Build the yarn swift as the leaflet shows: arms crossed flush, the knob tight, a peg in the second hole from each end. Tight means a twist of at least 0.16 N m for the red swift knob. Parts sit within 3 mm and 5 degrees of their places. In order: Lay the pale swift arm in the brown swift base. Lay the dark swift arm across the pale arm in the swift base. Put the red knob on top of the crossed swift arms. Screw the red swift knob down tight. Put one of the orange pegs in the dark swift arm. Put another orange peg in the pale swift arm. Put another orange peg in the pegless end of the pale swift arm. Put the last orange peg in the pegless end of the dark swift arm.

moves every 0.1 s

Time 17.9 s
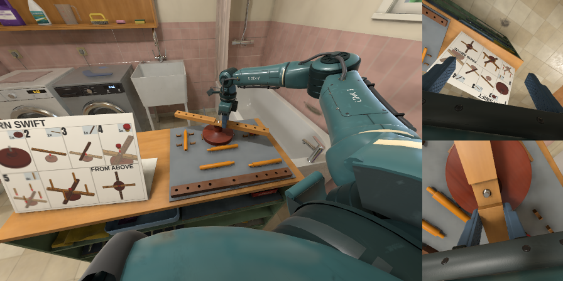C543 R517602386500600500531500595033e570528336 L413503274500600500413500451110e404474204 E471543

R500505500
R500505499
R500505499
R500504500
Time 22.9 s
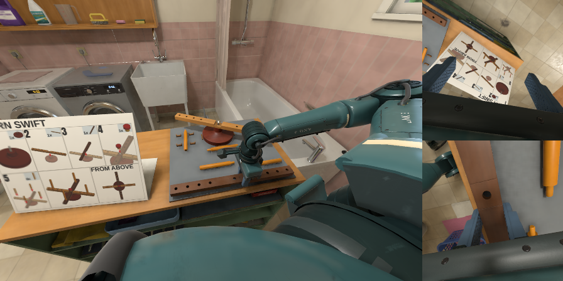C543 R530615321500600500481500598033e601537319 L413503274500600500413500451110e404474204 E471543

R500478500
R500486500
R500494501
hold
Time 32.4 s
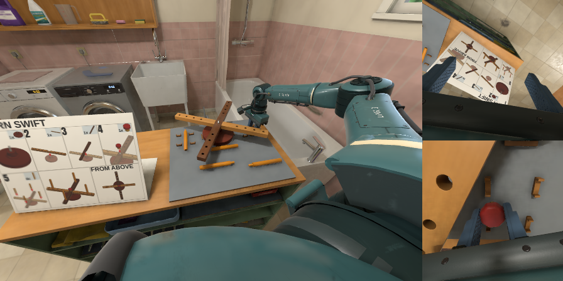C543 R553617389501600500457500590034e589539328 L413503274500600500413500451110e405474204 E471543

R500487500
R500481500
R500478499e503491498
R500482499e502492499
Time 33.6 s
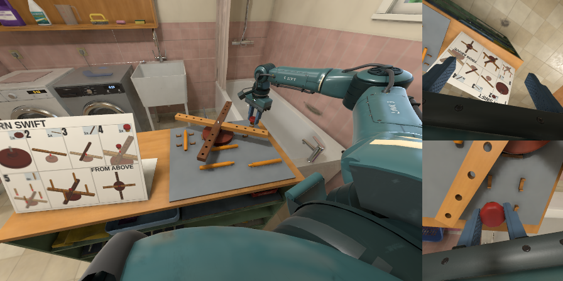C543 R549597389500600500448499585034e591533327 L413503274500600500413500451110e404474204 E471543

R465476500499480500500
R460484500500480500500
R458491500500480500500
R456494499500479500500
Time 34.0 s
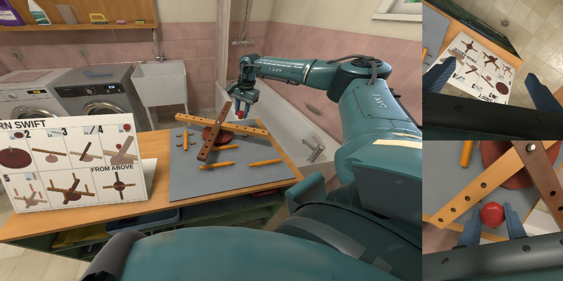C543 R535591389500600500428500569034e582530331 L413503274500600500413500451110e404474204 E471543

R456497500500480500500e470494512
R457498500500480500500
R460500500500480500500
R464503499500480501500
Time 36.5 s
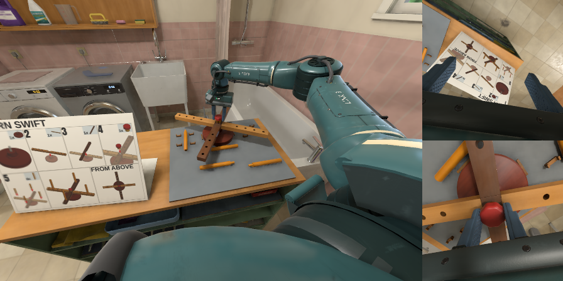C543 R510596389500600500404500528034e564531338 L413503274500600500413500451110e405474204 E471543

R500500499500504500500
R500500499500522500500
R500500499500541500500
R500500499500551499500
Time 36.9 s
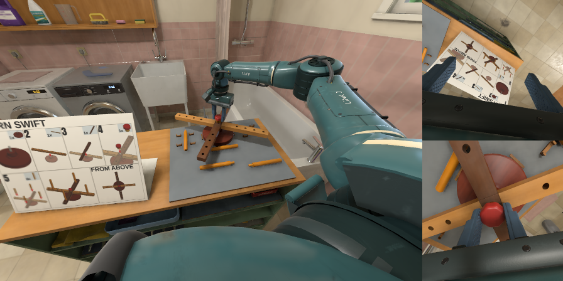C543 R510596389500600500416500554034e564531338 L413503274500600500413500451110e405474204 E471543

R500500499499554499500
R500500499499555500500
R500500499499555500500e498495500
R500500498499554499500
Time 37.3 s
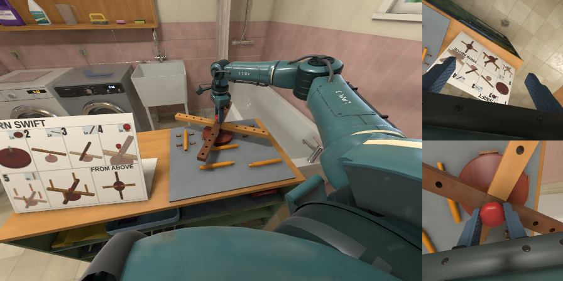C543 R509596389500600500478500597034e564530338 L413503274500600500413500451110e405474204 E471543

R500500498499555499500
R500500498499555500500
R500500498499554500500
R500500498499554500500
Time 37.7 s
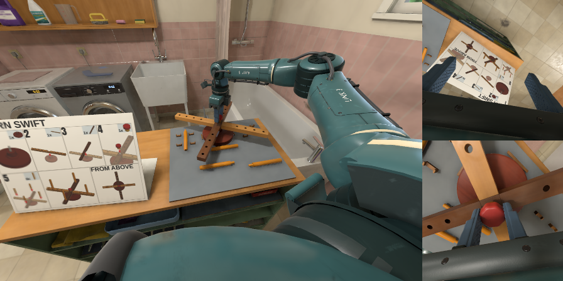C543 R509596389500600500552500585034e563529338 L413503274500600500413500451110e405474204 E471543

R500500498499555500500
R500500498499555500500e499497500
R500500498499554500500
R500500498499554500500
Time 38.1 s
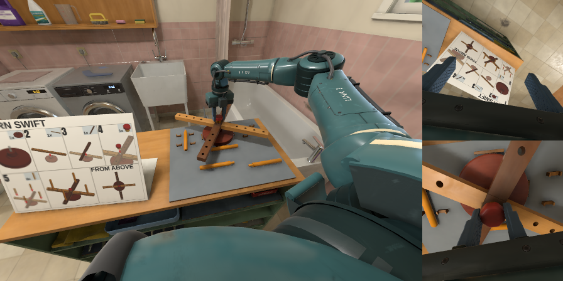C543 R509596389500600500597500524034e563528338 L413503274500600500413500451110e405474204 E471543

R500500498499554500500
R500500498499555501500e499495500
R500500498499555501500
R500500498499554501500
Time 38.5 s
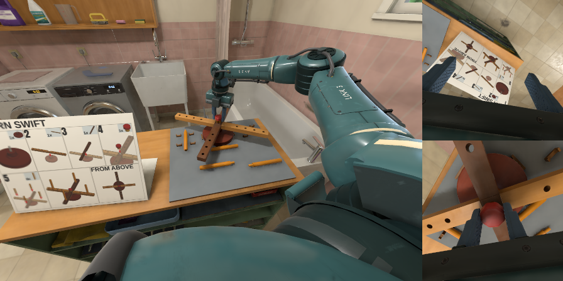C543 R510596389500600500586500449034e563526338 L413503274500600500413500451110e405474204 E471543

R500500498499554501500
R500500498499554500500
R500500498500554500500
R500500498500554500500e499494499
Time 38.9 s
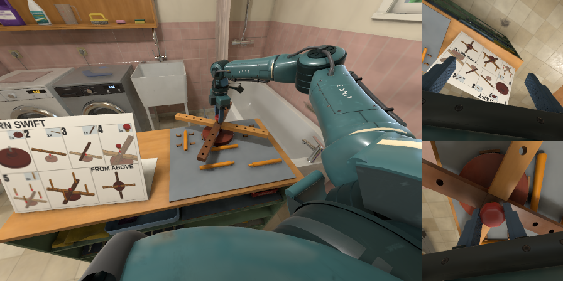C543 R510596389499600500526500403034e562526337 L413503274500600500413500451110e405474204 E471543

R500500498499553500500
R500500499500541500500
R500500499500529500500
R500500499500522500500
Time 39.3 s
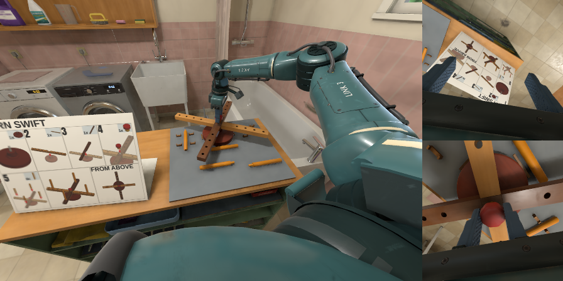C543 R510596389499600500470500404034e562524337 L413503274500600500413500451110e405474204 E471543

R500500499500520500500
R499501498499520500500e493487498
R500500499499514500500e490483498
R500500499500506500500
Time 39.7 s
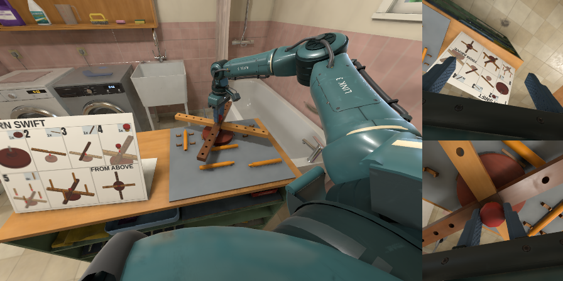C543 R510596389499600500443500418034e560520337 L413503274500600500413500451110e405474204 E471543

hold
hold
R500500499500477500514e503507502
R500500499500453500508
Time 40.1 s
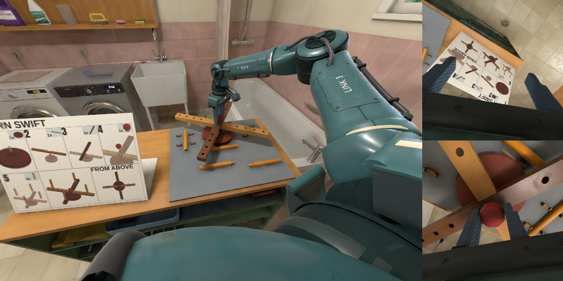C543 R510596389499600500444500417035e560520337 L413503274500600500413500451110e404474204 E471543

R500500500500442500500
R500500501500442500500
R500501500500443499500
R500500500501441500500
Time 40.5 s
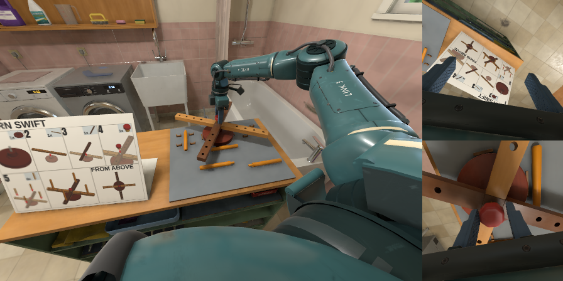C543 R510596389500600500531500405042e561523337 L413503274500600500413500451110e404474204 E471543

R500500500501441500500
R500500500500441500500
R500500500500442500500
R500500500501442500500e502501500
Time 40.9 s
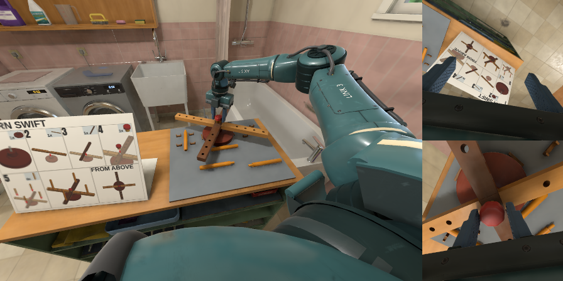C543 R509596389500600500592500460042e563526338 L413503274500600500413500451110e404474204 E471543

R500500500501442500500
R499499500501441500500
R500500500500441499500
R500500500500442499500
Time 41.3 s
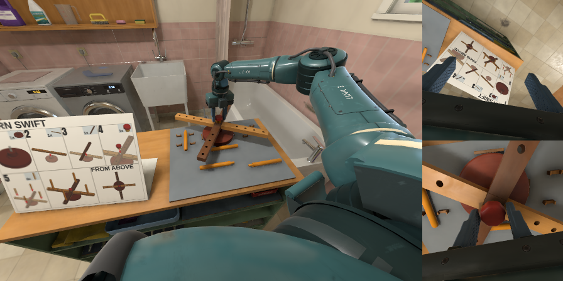C543 R509596389500600501591500542042e563527338 L413503274500600500413500451110e404474204 E471543

R500500501500442500500
R500501500500442500500e501502500
R500500500500442500500
R500500500501441500500
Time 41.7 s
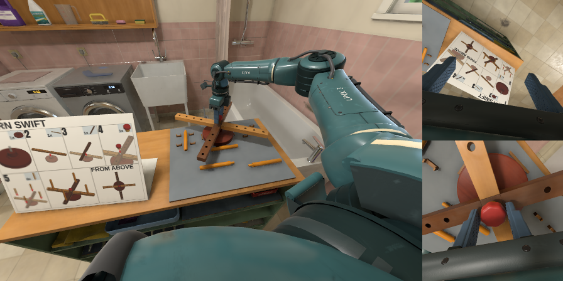C543 R509596389500600500531500595042e563528338 L413503274500600500413500451110e404474204 E471543

R500500500501441500500
R500500500500441500500
R500500500500442499500
R500500501500442500500e499500500
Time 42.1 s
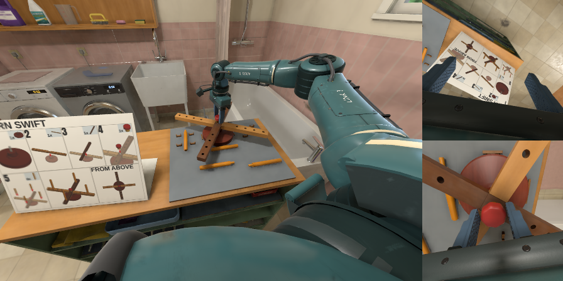C543 R509596389499600501459499591042e564530338 L413503274500600500413500451110e404474204 E471543

R500500500500441500500
R500500500500442500500
R500500500501441500500
R500500500501442500500
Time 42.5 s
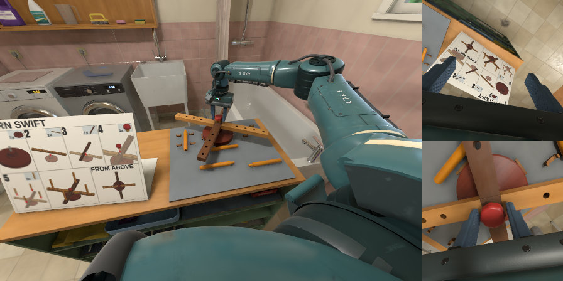C543 R510596389499600501402499521042e564531338 L413503274500600500413500451110e405474204 E471543

R500500500500442499500
R500500500500445499500e497500501
R500500500500464500500
R500500500500486500500
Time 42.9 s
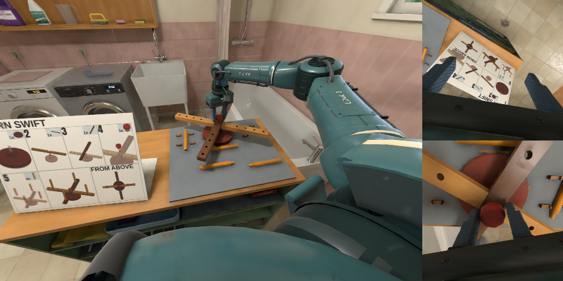C543 R510596389499600500412499452042e564531338 L413503274500600500413500451110e405474204 E471543

hold
hold
R500500500500524500484
R500500500500547500500
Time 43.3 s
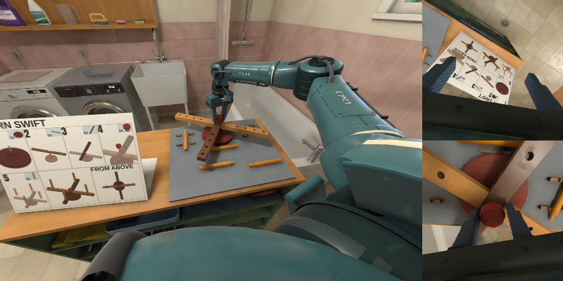C543 R510596389499600500408499460039e564531338 L413503274500600500413500451110e405474204 E471543

R500500500500557500500
R500500499500559500500
R500500499500558500500e499495500
R500500499499558500500
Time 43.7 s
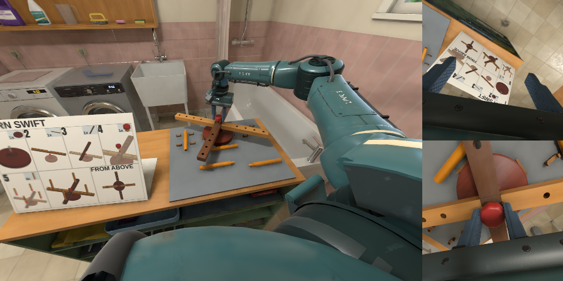C543 R510596389500600501408499540034e564530338 L413503274500600500413500451110e405474204 E471543

R500500499499559500500
R500500499499559500500
R500500499499558500500
R500500499499558500500e500496499
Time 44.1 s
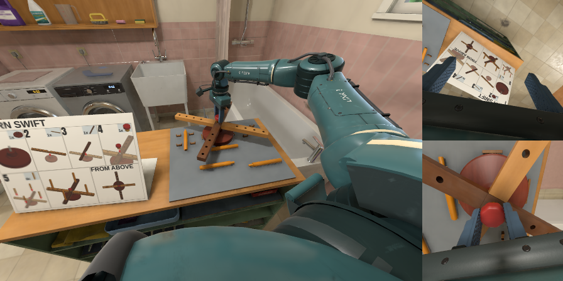C543 R509596389500600500469500595034e563529338 L413503274500600500413500451110e405474204 E471543

R500500499499559500500
R500500499499558500500
R500500498499559501500
R500500498499559501500e500494499
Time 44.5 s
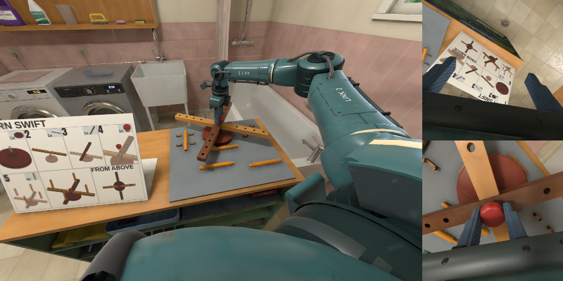C543 R509596389500600500550500587034e563529338 L413503274500600500413500451110e404474204 E471543

R500500498499558500500
R500500498499558500500
R500500498499559501500
R500500498499559501500
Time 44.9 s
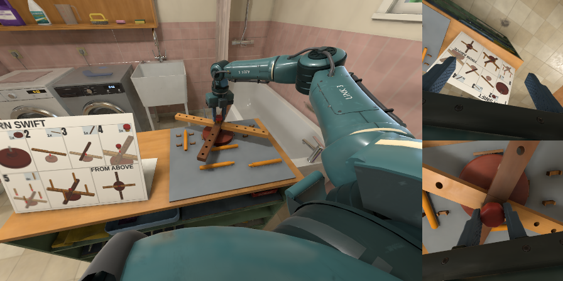C543 R509596389500600501598500521034e563526337 L413503274500600500413500451110e405474203 E471543

R500500498499558501500
R500500498499558501500
R499500498499559501500e499496499
R499500498499559502500
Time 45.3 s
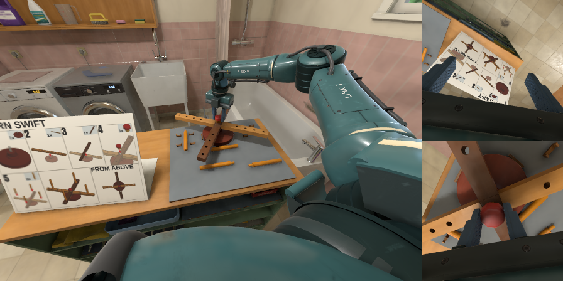C543 R509596389500600501587500451034e562525337 L413503274500600500413500451110e405474203 E471543

R499500498499559502500
R500500498500558501500e499493499
R500500498500558501500
R500500499500558501500
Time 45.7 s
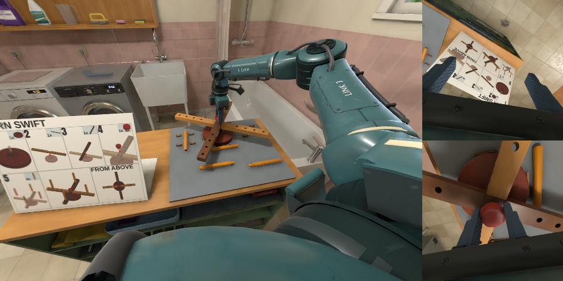C543 R510596389499600500512500401034e561523337 L413503274500600500413500451110e405474204 E471543

R500500499500556500500
R499501499500552500500e495492499
R500500499500537500500e495489498
R500500499500518500500
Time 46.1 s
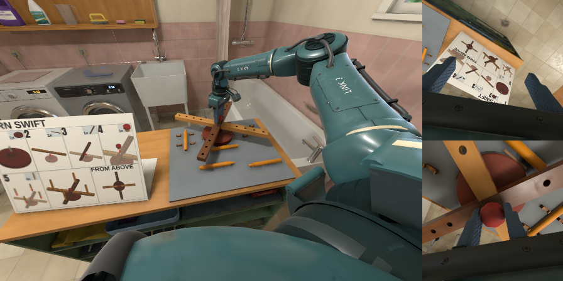C543 R510596389499600501445500417034e560520337 L413503274500600500413500451110e404474204 E471543

hold
hold
R499500499500476500515e503508502
R500500499500453500508
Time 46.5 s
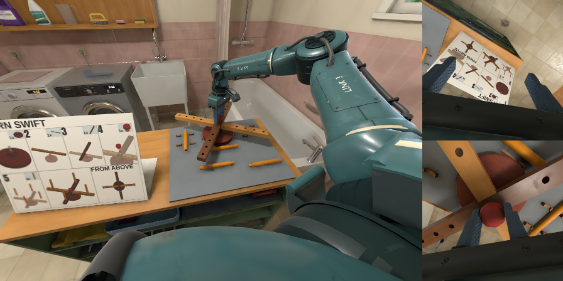C543 R510596389499600500451500413039e560520337 L413503274500600500413500451110e405474204 E471543

R501500500500442500500
R500500500500441500500
R500501500500441499500
R500500500501442500500
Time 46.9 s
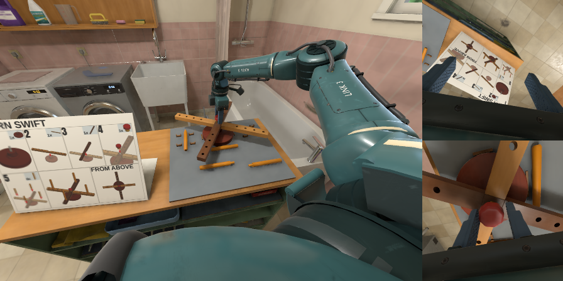C543 R509596389500600500532500405042e561524337 L413503274500600500413500451110e404474204 E471543

R500500501501442500500
R500500500500441500500
R500500501500441499500
R500500501501442500500e501501500
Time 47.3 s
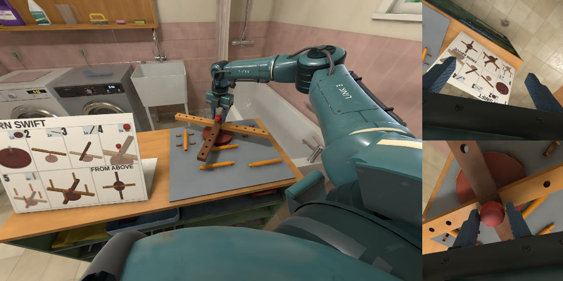C543 R509596389500600500587500451042e562526338 L413503274500600500413500451110e404474204 E471543

R500500500501442500500
R500500500501442500500
R500500500500442499500
R500500500500442499500
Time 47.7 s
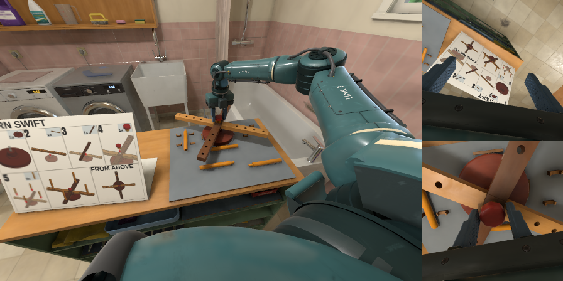C543 R509596389500600501591500541042e563527338 L413503274500600500413500451110e405474204 E471543

R500500500500441500500
R500501499500441500500
R500500500500442500500e500499500
R500500500501442500500
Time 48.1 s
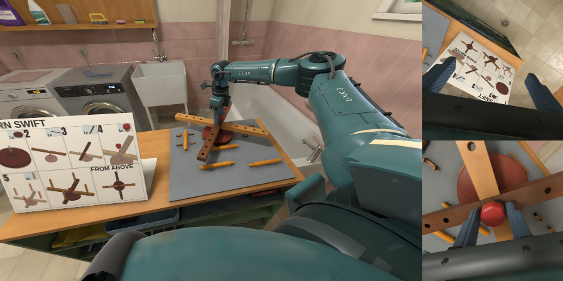C543 R509597389500600501530499595042e564528338 L413503274500600500413500451110e404474204 E471543

R500499500501442500500
R500500500500441500500
R500500500500441499500
R500501500500442499500
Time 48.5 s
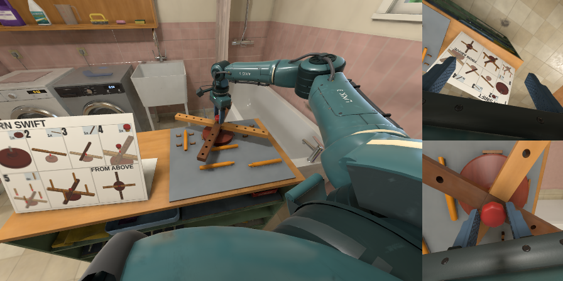C543 R509597389499600501450499587042e564530338 L413503274500600500413500451110e404474204 E471543

R500500500500442500500
R500500500500442500500
R500500500500442500500e499499500
R500500500501441500500
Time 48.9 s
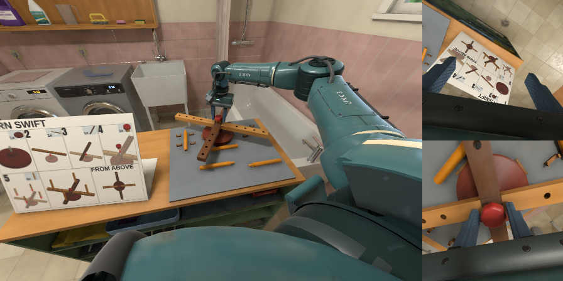C543 R510597389499600501405499531042e564531338 L413503274500600500413500451110e404474204 E471543

R499499500501442500500
R500500500500445499500
R500500500500464499500
R500500500500485500500
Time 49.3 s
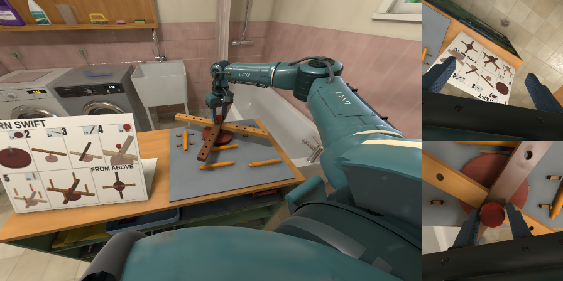C543 R510596389499600500412499452042e564532338 L413503274500600500413500451110e404474204 E471543

hold
hold
R500501500500524500484
R500501500500547500500
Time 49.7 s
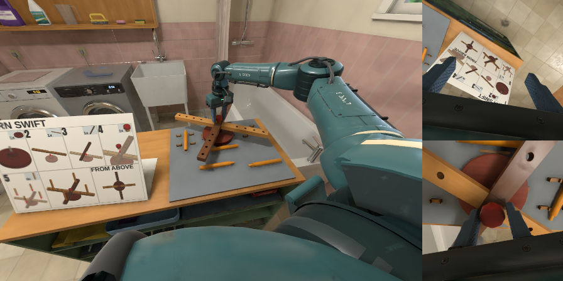C543 R510597389499600500408499460037e564532338 L413503274500600500413500451110e404474204 E471543

R500500500500558500500
R500500500499558500500e498496500
R500500500499558500500
R500500500499559500500
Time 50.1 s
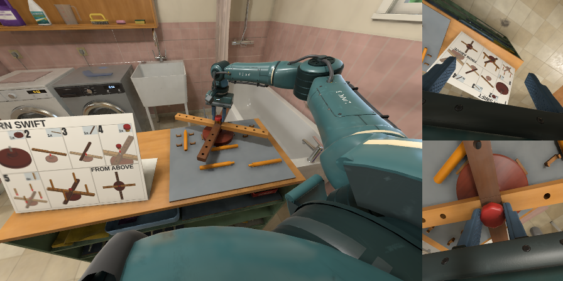C543 R510597389499600500405499530034e564531338 L413503274500600500413500451110e404474204 E471543

R500500500499559500490
R500500499499559500500e498495500
R500500499500558500500
R501500499499558500500
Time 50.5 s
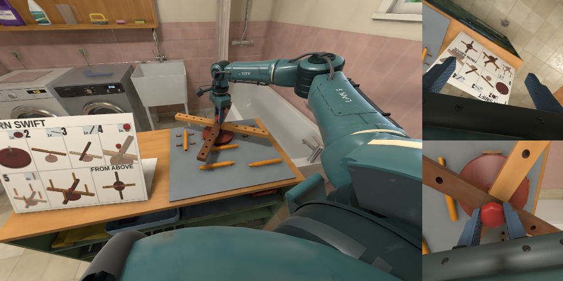C543 R509596389500600501469499595033e564529338 L413503274500600500413500451110e405474204 E471543

R501500499499558500500
R501500499499559500500
R501500499499559500500
R500500498499558500500e498495500
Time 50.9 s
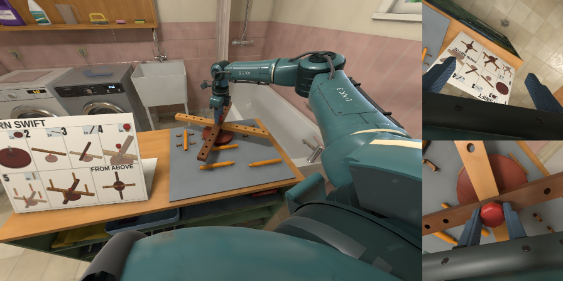C543 R509596389500600501550499587033e564528338 L413503274500600500413500451110e405474204 E471543

R500500498498558500500
R500500498498558501500
R500500498498559501500
R500500498498559501500
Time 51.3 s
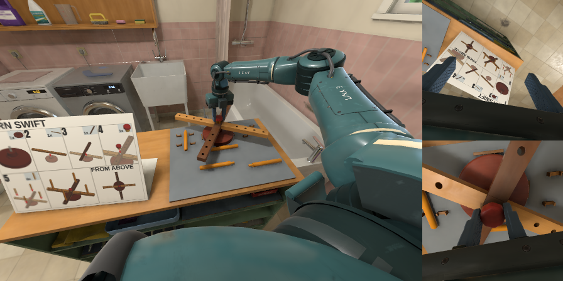C543 R509597389500600501598500522033e563527338 L413503274500600500413500451110e405474204 E471543

R500500498499559501500e499495499
R500500498499558501500
R500500498499558502500
R499500498499558502500
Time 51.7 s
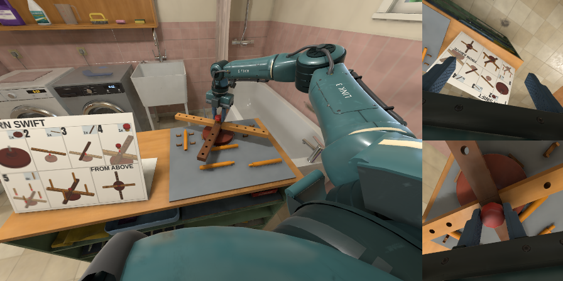C543 R510596389500600500581500442033e562525337 L413503274500600500413500451110e405474204 E471543

R499500498500558501500
R499500498500558501500e500494499
R499500499500559501500
R499500499500558501500
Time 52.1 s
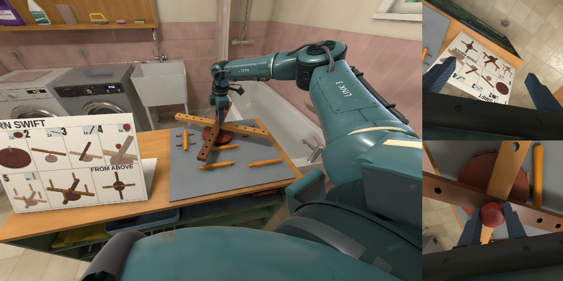C543 R510597389499600500522500402033e561523337 L413503274500600500413500451110e405474204 E471543

R499500499500554500500
R499500499500549500500e497491498
R499500499500537500500e493487498
R499500499500519500500
